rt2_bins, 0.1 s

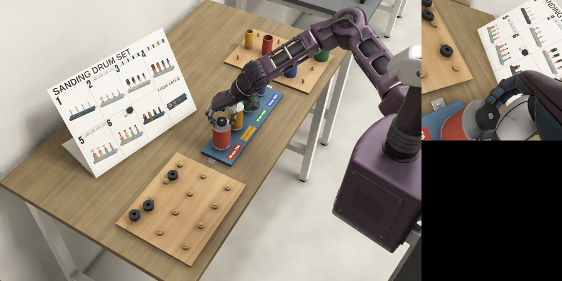R 558 -70 117, 0 -1 -100, 78 62 -1, 39, tips 13 14 105, 19 64 105, 5 65 106, -8 33 55, -18 33 50. Base. Camera -70 662 1107, 45 -49 -74, -74 -67 0

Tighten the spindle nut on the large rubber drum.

0 128 129 128 128 127 149 132 128 128 128 128 128 128 128 128 128 128 128 128 128 128 128 128 128 128
